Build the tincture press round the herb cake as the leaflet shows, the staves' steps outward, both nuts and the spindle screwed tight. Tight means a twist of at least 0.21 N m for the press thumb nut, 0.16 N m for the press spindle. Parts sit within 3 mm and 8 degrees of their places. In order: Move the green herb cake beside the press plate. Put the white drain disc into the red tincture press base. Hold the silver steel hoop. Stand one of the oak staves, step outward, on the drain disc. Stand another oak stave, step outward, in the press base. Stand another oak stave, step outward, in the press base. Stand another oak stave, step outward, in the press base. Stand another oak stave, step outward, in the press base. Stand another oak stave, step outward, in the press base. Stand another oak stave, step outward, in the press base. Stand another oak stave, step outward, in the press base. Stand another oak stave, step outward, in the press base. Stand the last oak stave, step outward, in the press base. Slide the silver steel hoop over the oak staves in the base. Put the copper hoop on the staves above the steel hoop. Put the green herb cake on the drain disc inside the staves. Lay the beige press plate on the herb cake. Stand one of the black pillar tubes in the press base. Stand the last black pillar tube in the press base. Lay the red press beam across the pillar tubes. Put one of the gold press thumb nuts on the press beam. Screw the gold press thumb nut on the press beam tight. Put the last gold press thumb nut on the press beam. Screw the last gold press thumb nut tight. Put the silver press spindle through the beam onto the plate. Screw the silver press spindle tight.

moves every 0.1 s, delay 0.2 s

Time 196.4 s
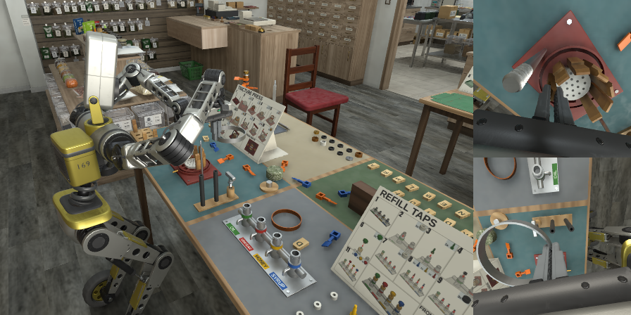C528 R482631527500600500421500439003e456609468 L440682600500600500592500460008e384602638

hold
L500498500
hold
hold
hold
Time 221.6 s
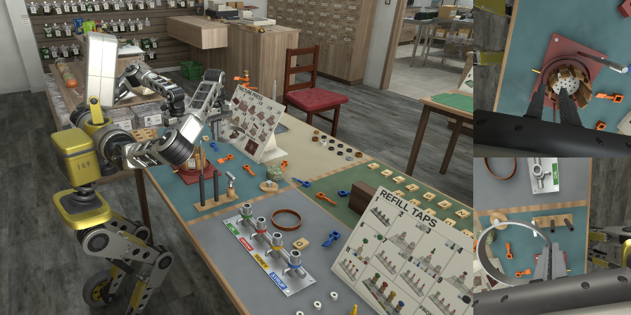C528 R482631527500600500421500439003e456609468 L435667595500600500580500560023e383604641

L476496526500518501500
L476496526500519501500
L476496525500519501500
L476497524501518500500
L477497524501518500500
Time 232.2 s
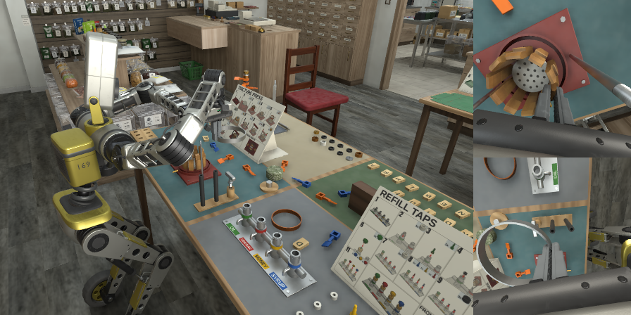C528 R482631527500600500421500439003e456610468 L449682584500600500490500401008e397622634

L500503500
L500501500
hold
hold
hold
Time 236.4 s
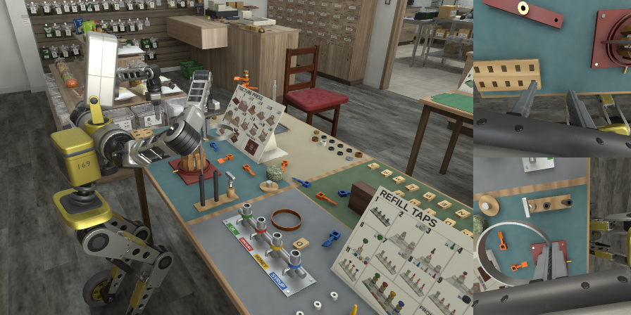C528 R469637545500600500419500442003e461606476 L404655641500600500526500403050e339616668

R470510543501503500500e498475535
R469511543500503500500
R469511542
R470511543501502500500e494481543
R471511543501503500500
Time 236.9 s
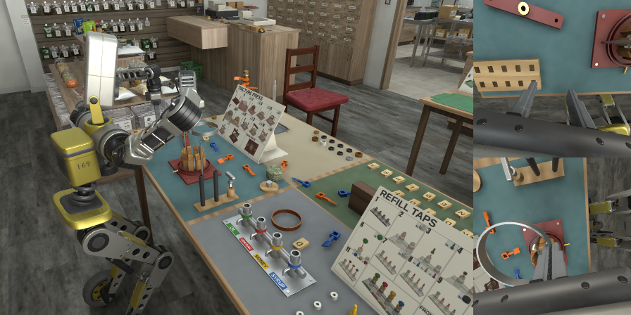C528 R453643567501600499416500446003e461594493 L404655641500600500526500403050e339616668

R473511541
R478512534501501500500e492491536
R484514525501501500500
R491517513
R498521504501501500500
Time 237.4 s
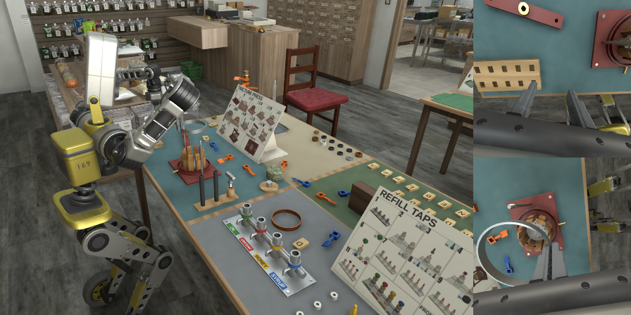C528 R439649586500600499414500448003e457586516 L404655641500600500526500403050e339616668

R500526500
R499530499
R498531500e504505509
R499531501
R500524501
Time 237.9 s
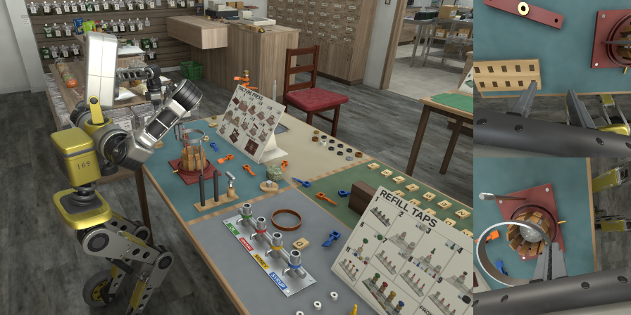C528 R437663588500600500414500449003e459589522 L404655641500600500526500403050e339616668

R501517499
R501508499
hold
hold
hold
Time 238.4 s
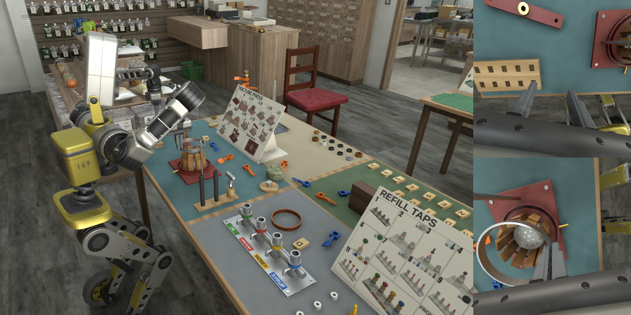C528 R437672588500600500414500449003e461591526 L404655641500600500526500403050e339616668

R500501500
R501504500
R501506500
R501507500
R500506500
R500505499
R500504499
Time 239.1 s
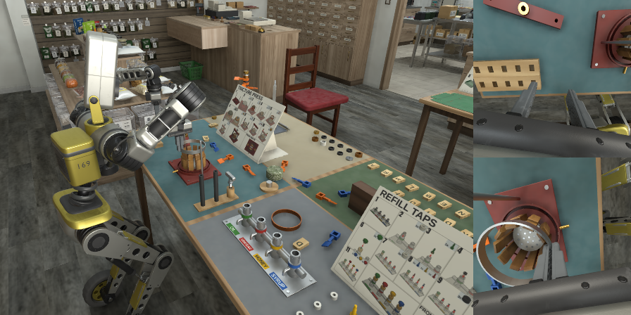C528 R437675588500600500414500449003e461592526 L404655641500600500526500403050e339616668

R500503499
hold
hold
hold
R500500501
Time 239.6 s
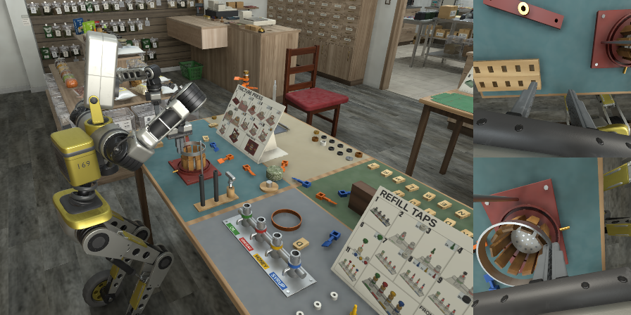C528 R437677588500600500414500449003e462593527 L404655641500600500526500403050e339616668

R501500501
hold
hold
hold
R500500501500500500527
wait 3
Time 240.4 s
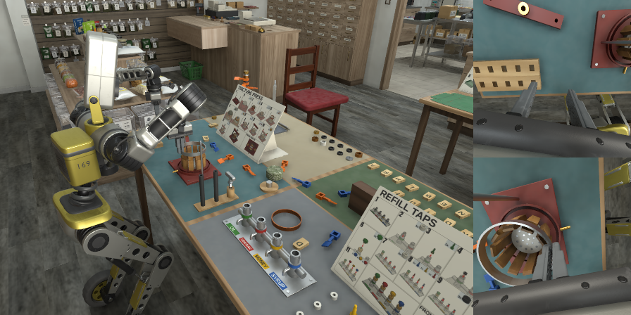C528 R438677588500600500414500449020e462593527 L404655641500600500526500403050e339616668

hold
hold
hold
hold
hold
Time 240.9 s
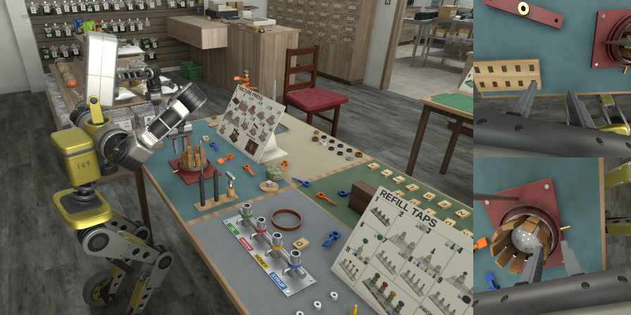C528 R438677588500600500414500449030e462593527 L404655641500600500526500403050e339616668

hold
R501488497e496494492
R502476493
R507470484500501500500
R514470476500502500500
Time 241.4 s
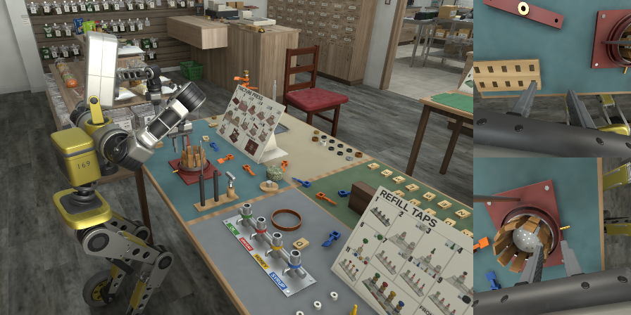C528 R438674588500600500414500449030e461592526 L404656641500600500526500403050e339616668

R521473469500503500500
R525477466500503500500
R527481463499503500500
R528483462499504500500e506521454
R530488462499504500500e509529457
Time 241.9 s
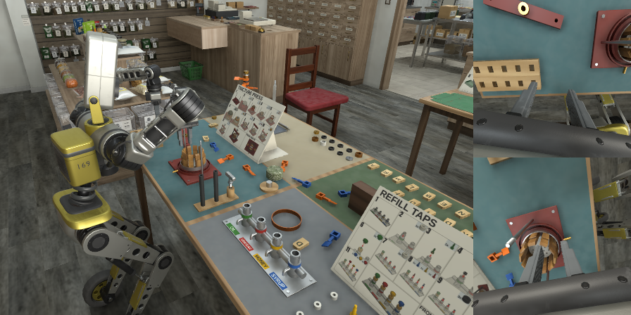C528 R447659573500600501412500453030e462592506 L404655641500600500526500403050e339616668

R533492464499504500500
R537496466499504499500
R539498467499504499500
R540502468499504500500
R540505469500504500500
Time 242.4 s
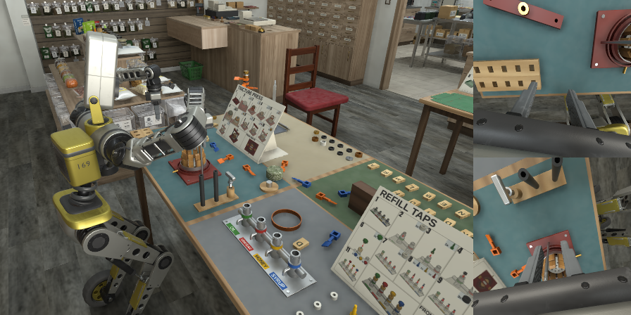C528 R465654554500600500409500459030e465605484 L404655641500600500526500403050e339616668

R541505470500504499500
R542504470499504499500
R541504470499504500500
R539505469499504500500
R539505469499504499500
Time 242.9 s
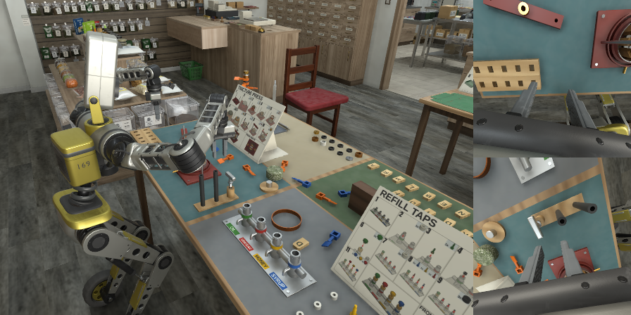C528 R486656538500600501406500466030e464618472 L404655641500600500526500403050e339616668

R539504469499504499500
R539505469499504499500
R539509469499504499500
R537517469499504499500
R536523469500504499500
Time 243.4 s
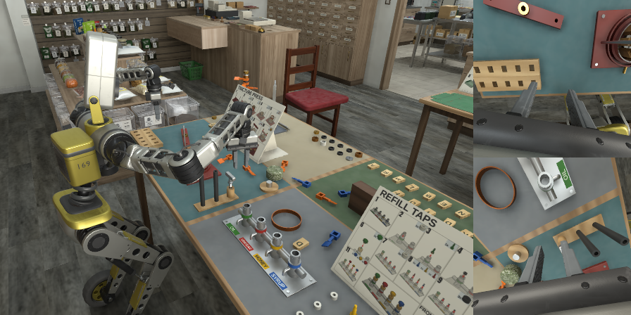C528 R506658522500600500404500473030e463625468 L404655641500600500526500403050e339616668

R534526469500503499500
R533527468499503499500
R531527470499504499500
R529527473
R522528481499502499500
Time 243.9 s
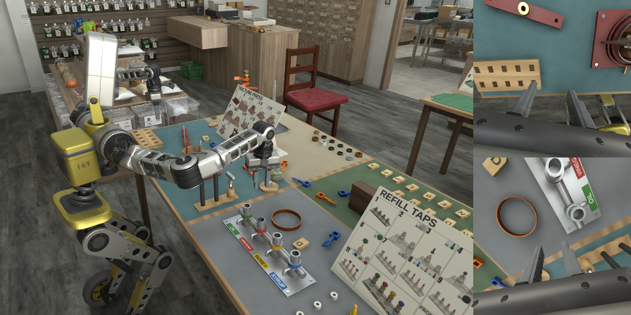C528 R524671506500600500402500479030e464629467 L404655641500600500526500403050e339616668

R515530488
R508531493
R504530495500500500500
R503525496e501510500
R503518498
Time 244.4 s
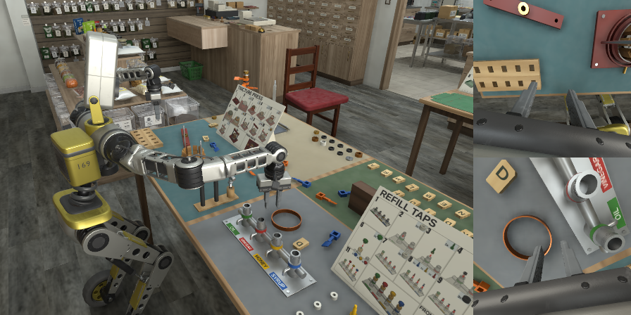C528 R532686498500600499402500482030e466631469 L404655641500600500526500403050e339616668

R502509499
R501502500
R500500500
hold
R500501500500500500497
R500504501500500500507
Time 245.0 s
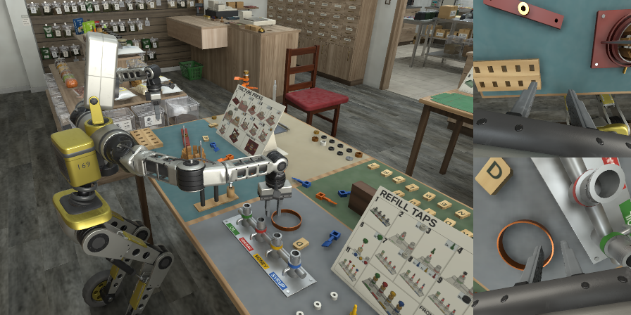C528 R533693497500600500402500482030e466634470 L404655641500600500526500403050e339617668

R500508502500500500495
R499512502
R499515502500500500494
R499514501
R499511500
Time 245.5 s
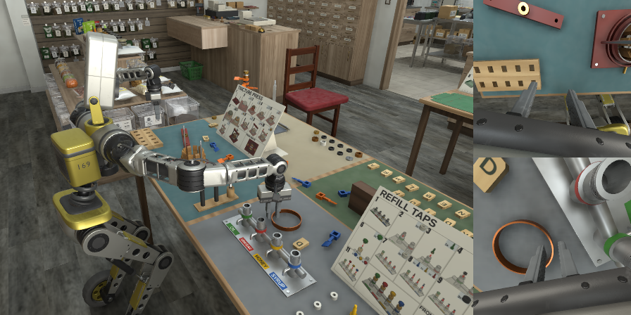C528 R533697498500600500402500482017e467635470 L404655641500600500526500403050e339617668

R500507500
R501504500
hold
R500500500500500500503
R500500500
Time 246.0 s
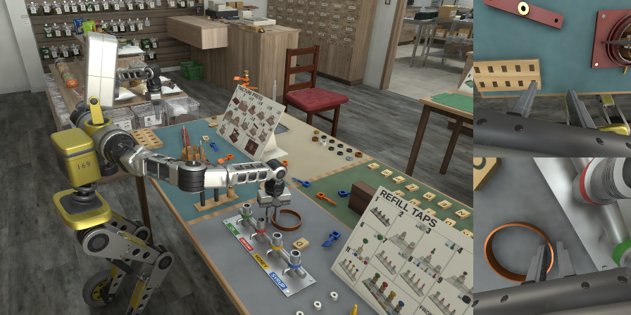C528 R533701498500600500402500482017e467636470 L404655641500600500526500403050e339617668

R500500500500500500495
hold
hold
R500500500500500500485
hold
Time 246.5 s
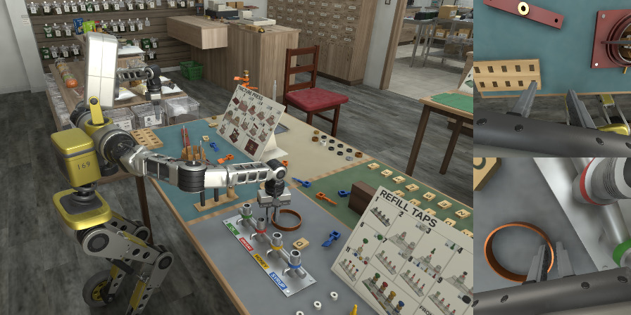C528 R533701498500600500402500482015e467636470 L404655641500600500526500403050e339617668

hold
hold
R500497500
R500494500
R500489501
R500485501
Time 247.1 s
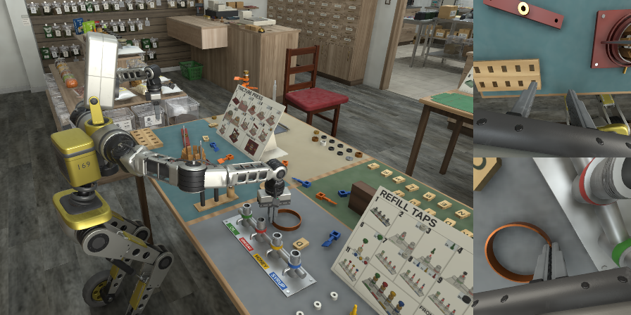C528 R533700498500600500402500482002e467636470 L404655641500600500526500403050e339617668

R500479504
R499475506
R497471507
R496470507
R497476505
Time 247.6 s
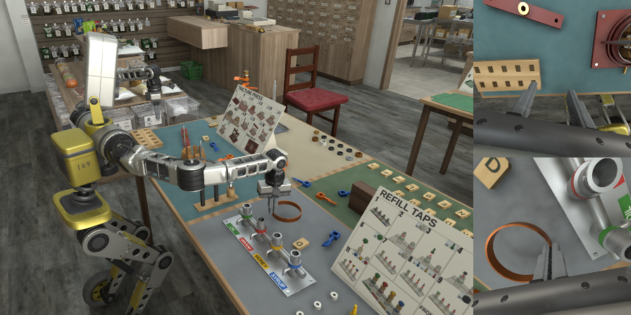C528 R532690500500600500402500482002e467634470 L404655641500600500526500403050e339617668

R498484503
R499492502
hold
hold
hold
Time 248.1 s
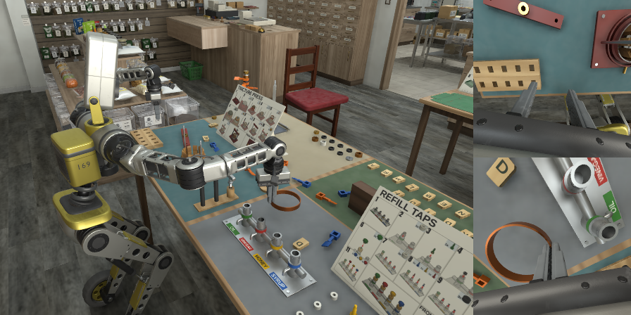C528 R531681501500600500402500482002e466632470 L404655641500600500526500403050e339617668

R495492505
R489483511500499499500
R483474518500497499500
R478469522500497500500
R476466525500497500500
R476466525500497500500
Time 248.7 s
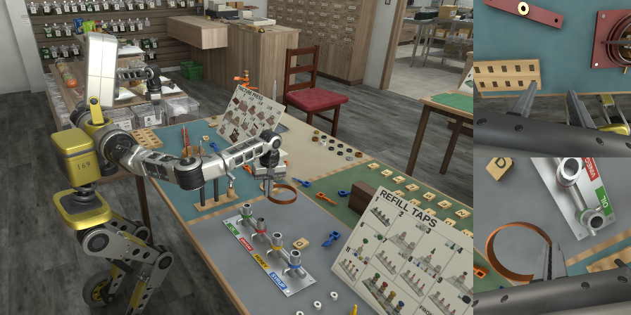C528 R527675506501600500402501480002e466632469 L404655641500600500526500403050e339617668

R475471525500497500500
R472477526501496501500
R469484527501496501500
R467488529500496500500e500491503
R465490529500496500500
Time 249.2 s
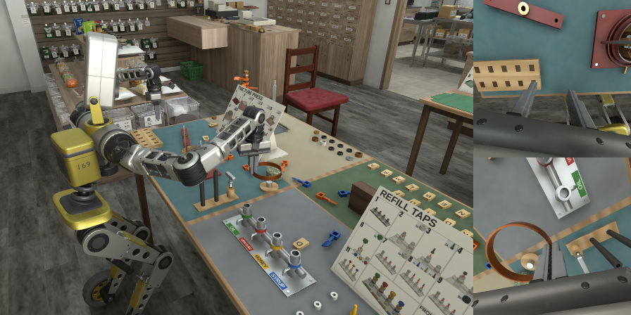C528 R513659519501600500403500474002e466628470 L404655641500600500526500403050e339617668

R463489529500496500500
R463490530500496501500
R464489532500496501500
R464489532501496500500
R465489532501496500500
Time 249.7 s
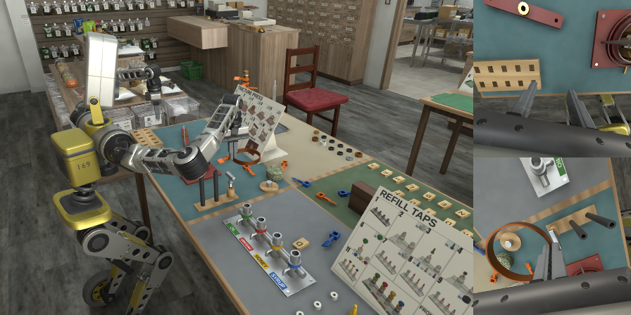C528 R495653534501600499406500467002e466624473 L404655641500600500526500403050e339617668

R466490531501496500500e504480518
R466490530500496501500
R465489530500496500500
R464490531500496500500
R466492533501496500500e500479528
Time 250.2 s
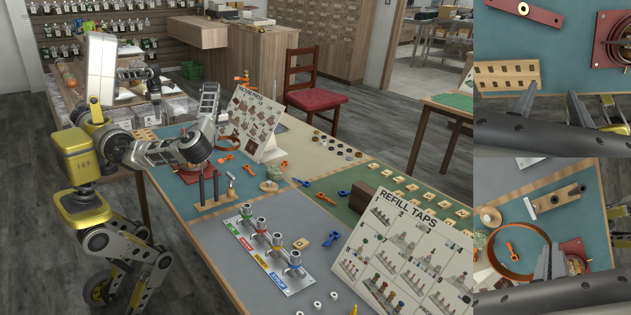C528 R476648551500600500408500460002e469614482 L404655641500600500526500403050e339616668

R468495534501496500500
R469500535501497500500
R469504535501497500500
R469506535e497485536
R468506535501498500500
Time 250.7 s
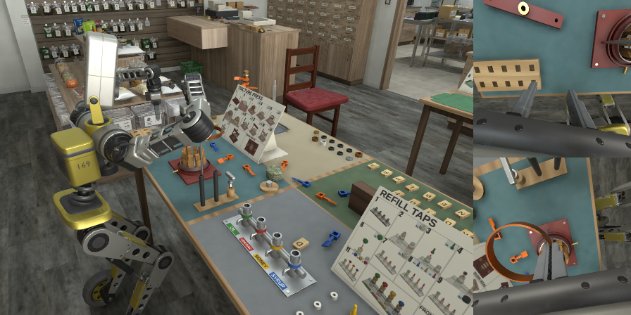C528 R458645568501600500411501454002e469604498 L404655641500600500526500403050e339616668

R469505535501497499500
R471505533
R480509523500498500500e494494526
R490515512
R498520503
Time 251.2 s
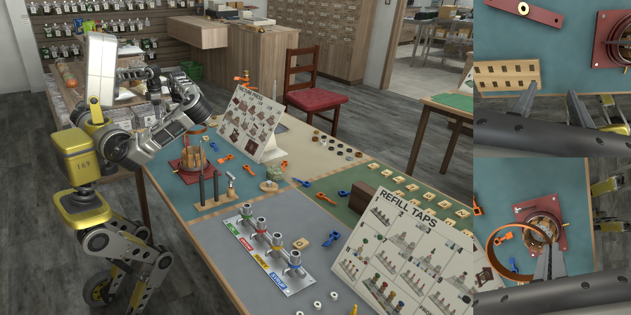C528 R441648586502600500413501450002e467598519 L404655641500600500526500403050e339616668

R500524499
R501527498
R501529499
R501529499
R501527499e504507502
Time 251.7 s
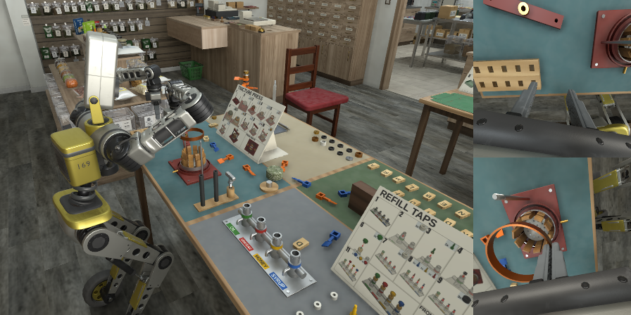C528 R439659589501600500414501449002e468600523 L404655641500600500526500403050e339616668

R500521499
R499515500
R500508500
hold
hold
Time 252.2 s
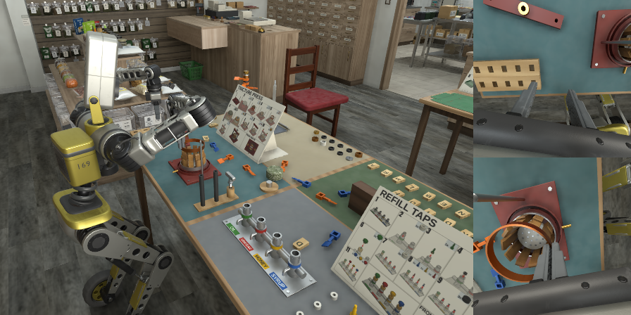C528 R439672588501600500414501449002e470604525 L404655641500600500526500403050e339616668

hold
R500501501
R500503501
R499506501
R499507501
R500506500
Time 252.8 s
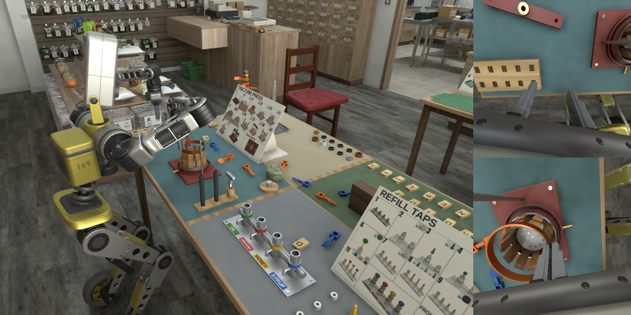C528 R439674589501600500414501449002e470605525 L404655641500600500526500403050e339616668

R501505499
R500504499
hold
R500501500
hold
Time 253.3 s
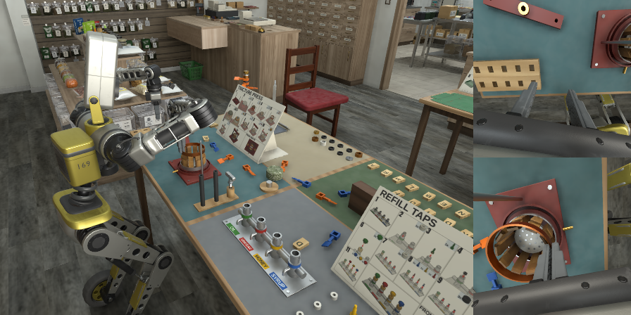C528 R439677589501600500414501449002e471606526 L404655641500600500526500403050e339616668

hold
hold
R500499500501500500528
hold
hold
hold
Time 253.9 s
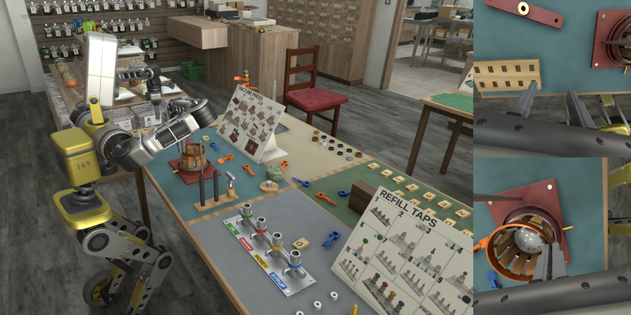C528 R439677589501600501414501449019e471607526 L404655641500600500526500403050e339616668

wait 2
R502490500499499500500
R506479500499497500500
R515473501499494500500
R524474502499490500500
R533480502498485499500
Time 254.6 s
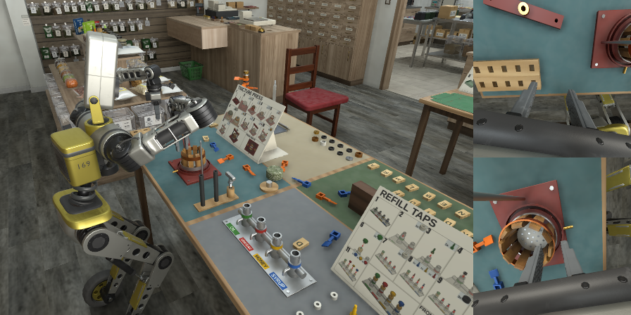C528 R440673589501600500415501447030e471605525 L404655641500600500526500403050e339616668

R537487503498483498500e502503495
R539491503498482498500
R540492504498482498505
R540494504498482498500
R540497502498482497509
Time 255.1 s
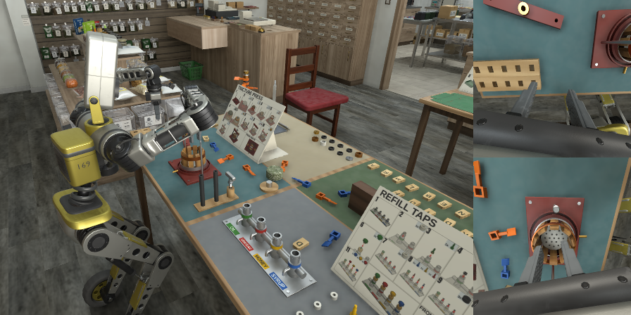C528 R457663590503600498431501427030e472606521 L404655641500600500526500403050e339616668

R543501496498482496500
R547506491499482496513e505507489
R548509488499482496500
R547510488499482496513
R547511488499482496500
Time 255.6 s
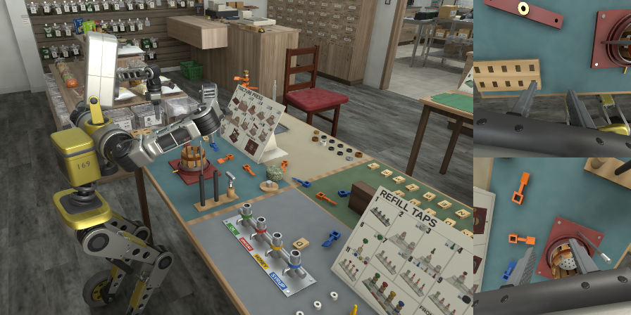C528 R480662589509600497459501409057e474611519 L404655641500600500526500403050e339616668

R548511488500482495512
R548511487500482495500
R548510488499481496513
R548510489499482496500
R546511491499482496504
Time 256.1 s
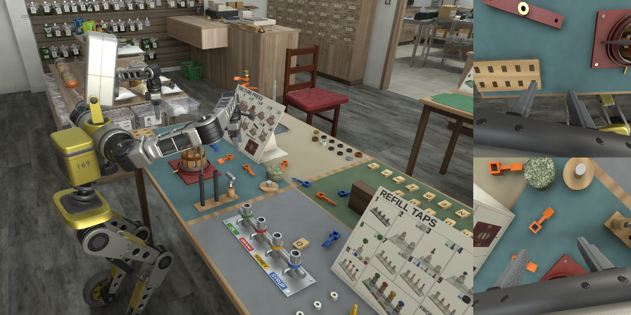C528 R505668583517599500491502400082e477617513 L404655641500600500526500403050e339616668

R541514493500485496500
R535517496500488497500
R530520498500491497500
R528522500500493497500
R527522501501494498500
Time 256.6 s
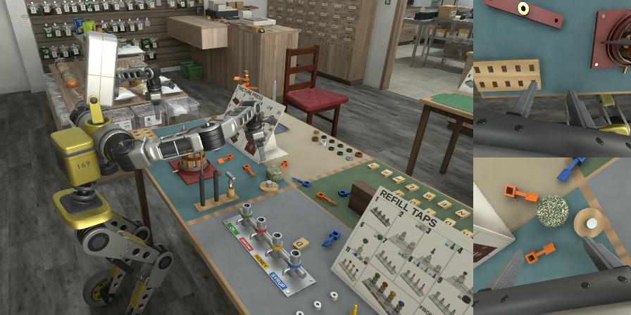C528 R528675578522597504520500402099e478623514 L404655641500600500526500403050e339616668

R526520501501495499500
R520516500501496499500
R514512499500497498500
R507506500
R502502500500499499500
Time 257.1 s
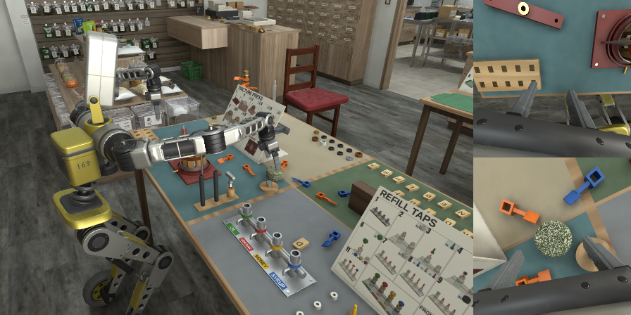C528 R541686578524597508530500405099e479630521 L404655641500600500526500403050e339616668

hold
hold
R500504500500500500503
R499508501500500500494
R499513501
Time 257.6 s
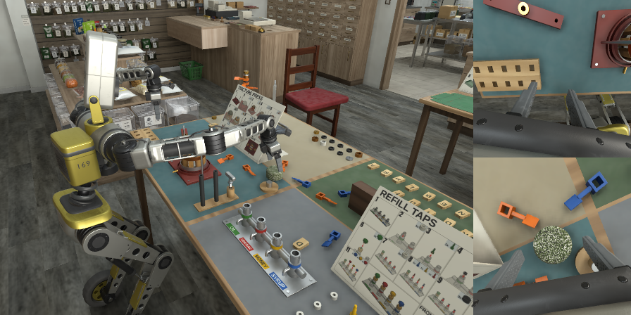C528 R543687578525596508532500405099e479632522 L404655641500600500526500403050e339616668

R500514501500500500487
R500513501
R499510500
R499507499
R500505499
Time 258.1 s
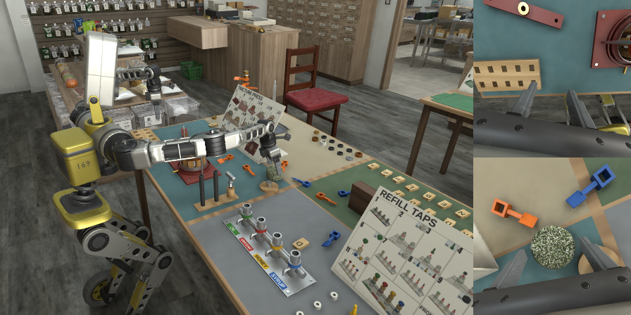C528 R543693579525596508532500405089e480634522 L404655641500600500526500403050e339616668

hold
R500501500500500500503
hold
R500500500500500500497
hold
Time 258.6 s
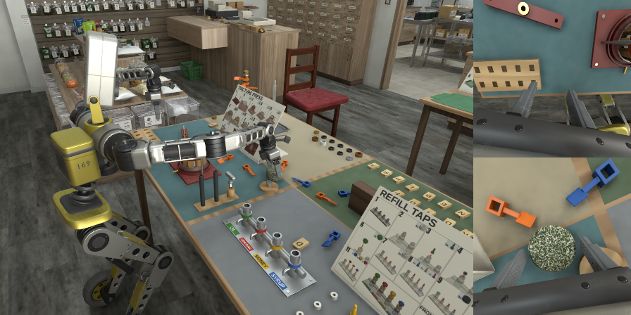C528 R543696579525596508532500405091e480635522 L404655641500600500526500403050e339616668

hold
R500500500500500500494
hold
R500500500500500500494
hold
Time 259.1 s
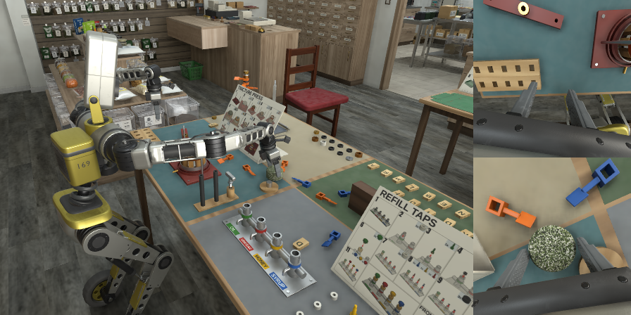C528 R543696579525596508532500405082e480635522 L404655641500600500526500403050e339616668

R500500500500500500494
hold
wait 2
R499495500
R498490500
R498482501
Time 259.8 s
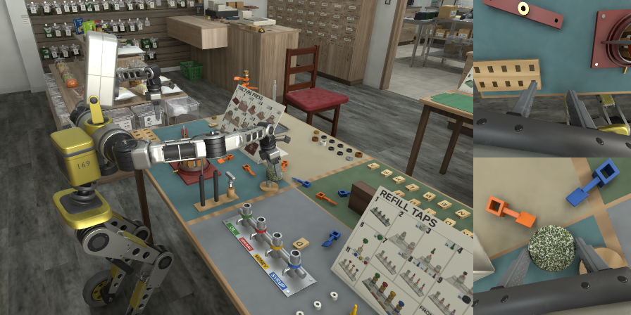C528 R543696579525596508532500405075e480635522 L404655641500600500526500403050e339616668

R495477502
R485471506e498481495
R475467510
R469465511
R467467511
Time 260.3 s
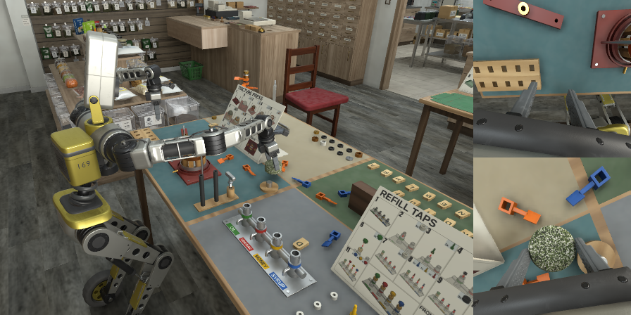C528 R540686580525596508532500405075e479630520 L404656641500600500526500403050e339616668

R465473513500500501500
R461479515
R457485516500499501500
R454488515500498500500
R454491513500498500500
